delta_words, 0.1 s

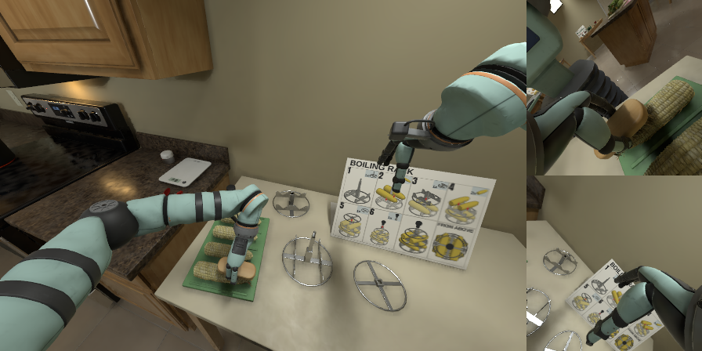R 269 218 303, -1 100 0, 27 0 96, 81, tips 13 -10 103, 18 89 104, 3 89 105. L -76 504 241, -9 100 4, 19 -2 98, 38, tips 12 -13 104, 17 -63 105, 4 -63 105. Base. Camera 1448, 0 60 80, 100 0 0

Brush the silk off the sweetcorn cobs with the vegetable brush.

R left 2 up 1 tipaway 0 L left 22 up 1 away 5 tipnear 1 close 15t503469491i501520495m501510498 B500500500
